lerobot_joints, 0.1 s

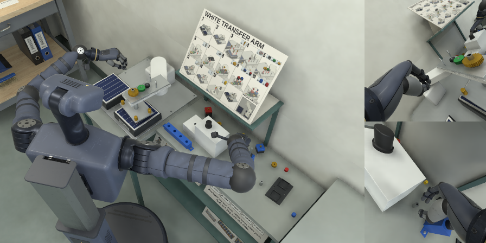R joints 46 101 -80 110 52 -26 51, 401 -535 803, 0 0 -100, 97 -23 0, 23, tips 15 28 124, 24 66 126, 6 66 125, -10 40 66, -21 39 59. L joints 68 37 -59 77 114 -49 -50, 652 83 987, 20 -48 -86, -32 80 -51, 0, tips 15 -41 124, 23 -50 125, 7 -50 125, -10 -41 61, -22 -40 55. Torso joints 638. Base. Camera -496 -497 2101, 61 15 -78, 22 -98 -2
{"right_j1.pos": 46.0, "right_j2.pos": 101.3, "right_j3.pos": -79.8, "right_j4.pos": 109.9, "right_j5.pos": 52.3, "right_j6.pos": -25.8, "right_j7.pos": 50.9, "right_grip.pos": 24, "right_thumb_x.pos": 15.0, "right_thumb_y.pos": 27.7, "right_thumb_z.pos": 124.0, "right_index_x.pos": 23.6, "right_index_y.pos": 65.7, "right_index_z.pos": 125.5, "right_middle_x.pos": 6.3, "right_middle_y.pos": 65.8, "right_middle_z.pos": 125.0, "right_ring_x.pos": -9.6, "right_ring_y.pos": 40.1, "right_ring_z.pos": 65.9, "right_little_x.pos": -21.0, "right_little_y.pos": 39.1, "right_little_z.pos": 59.4, "left_j1.pos": 67.5, "left_j2.pos": 37.3, "left_j3.pos": -58.5, "left_j4.pos": 76.8, "left_j5.pos": 114.3, "left_j6.pos": -48.7, "left_j7.pos": -49.5, "left_grip.pos": 0, "left_thumb_x.pos": 14.9, "left_thumb_y.pos": -41.0, "left_thumb_z.pos": 124.1, "left_index_x.pos": 23.2, "left_index_y.pos": -50.1, "left_index_z.pos": 125.0, "left_middle_x.pos": 6.7, "left_middle_y.pos": -50.0, "left_middle_z.pos": 125.1, "left_ring_x.pos": -9.7, "left_ring_y.pos": -40.7, "left_ring_z.pos": 60.9, "left_little_x.pos": -21.5, "left_little_y.pos": -40.3, "left_little_z.pos": 55.3, "t1.pos": 637.6, "forward.pos": 0.0, "left.pos": 0.0, "turn_left.pos": 0.0}

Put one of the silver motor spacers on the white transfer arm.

{"right_j1.pos": 46.5, "right_j2.pos": 99.3, "right_j3.pos": -81.3, "right_j4.pos": 108.9, "right_j5.pos": 47.0, "right_j6.pos": -26.3, "right_j7.pos": 56.1, "right_grip.pos": 24, "right_thumb_x.pos": 15.1, "right_thumb_y.pos": 27.4, "right_thumb_z.pos": 124.0, "right_index_x.pos": 23.5, "right_index_y.pos": 65.2, "right_index_z.pos": 125.5, "right_middle_x.pos": 6.3, "right_middle_y.pos": 66.0, "right_middle_z.pos": 125.1, "right_ring_x.pos": -9.7, "right_ring_y.pos": 40.2, "right_ring_z.pos": 65.7, "right_little_x.pos": -20.8, "right_little_y.pos": 39.3, "right_little_z.pos": 59.3, "left_j1.pos": 67.5, "left_j2.pos": 37.4, "left_j3.pos": -58.5, "left_j4.pos": 76.9, "left_j5.pos": 114.3, "left_j6.pos": -48.7, "left_j7.pos": -49.5, "left_grip.pos": 0, "left_thumb_x.pos": 15.2, "left_thumb_y.pos": -44.7, "left_thumb_z.pos": 123.0, "left_index_x.pos": 22.7, "left_index_y.pos": -48.0, "left_index_z.pos": 124.2, "left_middle_x.pos": 6.5, "left_middle_y.pos": -48.3, "left_middle_z.pos": 124.3, "left_ring_x.pos": -9.8, "left_ring_y.pos": -40.4, "left_ring_z.pos": 61.5, "left_little_x.pos": -21.3, "left_little_y.pos": -40.3, "left_little_z.pos": 55.2, "t1.pos": 637.7, "forward.pos": 0.0, "left.pos": -0.1, "turn_left.pos": 0.0}
